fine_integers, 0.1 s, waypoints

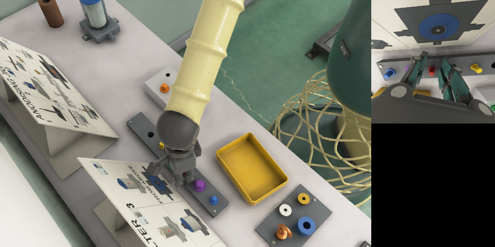R 716 263 45, 0 0 -100, 20 -98 0, 36. Camera 744 599 868, -6 -50 -86, -99 15 -1
71625,26327,4512,31238,3221,-66,3554

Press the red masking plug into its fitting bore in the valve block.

71646,26276,4509,31242,3212,-66,3554
